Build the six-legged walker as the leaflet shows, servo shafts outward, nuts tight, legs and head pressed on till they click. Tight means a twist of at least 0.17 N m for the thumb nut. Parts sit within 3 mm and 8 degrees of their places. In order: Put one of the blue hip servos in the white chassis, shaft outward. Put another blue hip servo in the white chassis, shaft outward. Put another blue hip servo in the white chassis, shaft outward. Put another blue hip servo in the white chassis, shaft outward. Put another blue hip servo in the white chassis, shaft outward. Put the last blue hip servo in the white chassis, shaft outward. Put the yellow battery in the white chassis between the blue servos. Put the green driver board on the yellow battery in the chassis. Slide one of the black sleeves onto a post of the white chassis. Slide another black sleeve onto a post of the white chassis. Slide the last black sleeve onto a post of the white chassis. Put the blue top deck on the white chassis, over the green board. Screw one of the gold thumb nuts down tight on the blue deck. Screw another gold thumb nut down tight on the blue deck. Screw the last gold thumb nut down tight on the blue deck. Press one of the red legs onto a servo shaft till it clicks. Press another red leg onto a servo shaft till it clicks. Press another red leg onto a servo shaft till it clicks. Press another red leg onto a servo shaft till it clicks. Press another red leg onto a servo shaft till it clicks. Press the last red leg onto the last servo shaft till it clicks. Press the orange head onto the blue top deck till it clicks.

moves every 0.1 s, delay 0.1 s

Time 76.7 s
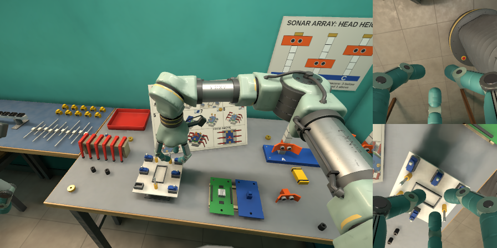C539 R489607345501600510487510401029t500478647i519511647m480511647e559547331 L410578287500600500597500522030t500523647i520489647m480489647e359537243 E487538

B508511484
B517524468
B526535453
B533544441
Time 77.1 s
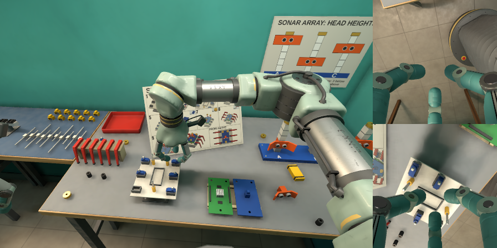C538 R488607346500600510487510401028t500478647i519511647m480511647e556547332 L409577288499600500597501522030t500523647i520489647m480489647e356537244 E487538

B537549435
B538550433
B536546437
B530539446
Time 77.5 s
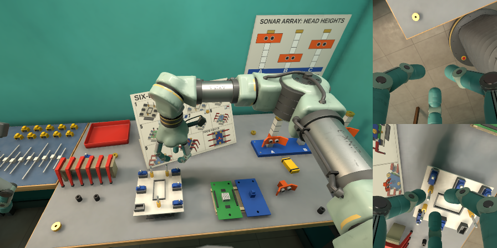C539 R490608345501600509487510401028t500478647i519511647m480511647e561547331 L410579287501600500597499522030t500523647i520489647m480489647e360537243 E487538

B522530459
B513518476
hold
hold
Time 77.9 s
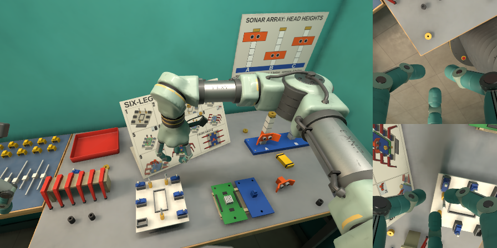C539 R491607344501600509487509401028t500478647i519511647m480511647e562546330 L411578286500600500597500522030t500523647i520489647m480489647e360536242 E487538

hold
hold
hold
hold
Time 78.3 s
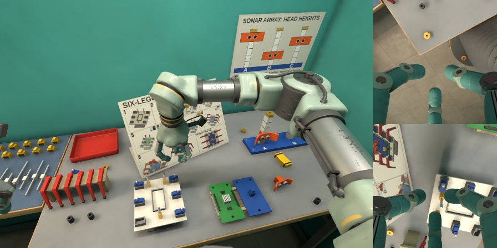C539 R489607345500600510487510401028t500478647i519511647m480511647e559547331 L410578287500600500597500522030t500523647i520489647m480489647e358537243 E487538

hold
hold
R503498498
hold
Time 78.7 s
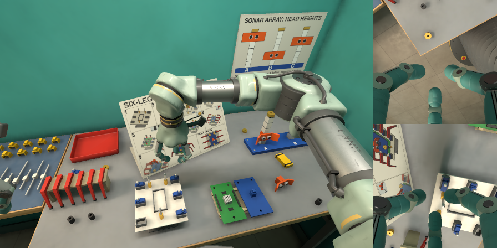C539 R489607345501600510487510401028t500478647i519511647m480511647e559547331 L410578287500600500597500522030t500523647i520489647m480489647e359537243 E487538

hold
hold
L500494501500498500500t500499500i499501500m501501500
L500491505500495500500i499500500m501500500
